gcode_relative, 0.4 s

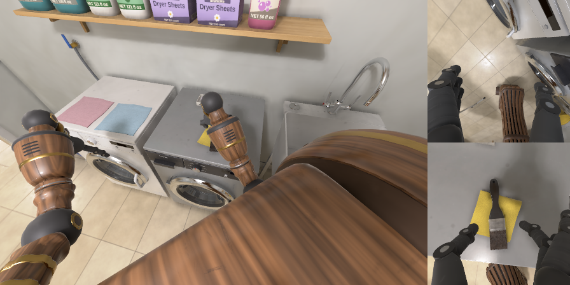R 582 -328 115, 32 -28 -90, -55 -83 6, 74, tips 0 -47 145, 23 102 129, 0 45 147, -23 99 132. L 699 237 90, 0 0 -100, 0 -100 0, 126, tips 0 76 145, 23 -74 147, 0 -74 147, -23 -74 147. Camera 116 -39 675, 54 -32 -78, -51 -86 0

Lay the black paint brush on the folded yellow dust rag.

T1 G91 G1 X-8.6 Y-1.8 Z40.7 A0.0 B0.0 C0.0 S86.7
T1 M100 (thumb) 0.0 -5.5 0.1
T1 M100 (middle) 0.0 5.1 0.1
T1 M100 (ring) 0.0 -1.4 1.4
